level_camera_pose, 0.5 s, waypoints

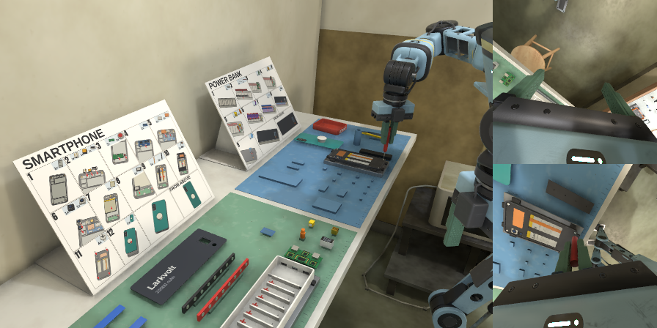R 437 501 1120, 0 100 1, 99 0 12, 11. L 317 377 416, 0 100 0, 8 0 -100, 110. Base. Camera 1418, 0 46 89, 100 0 0
R609625530500600501599500512011 L579594354500600500508500400110 B500500500

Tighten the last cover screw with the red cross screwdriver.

R609625530500600501594500465004
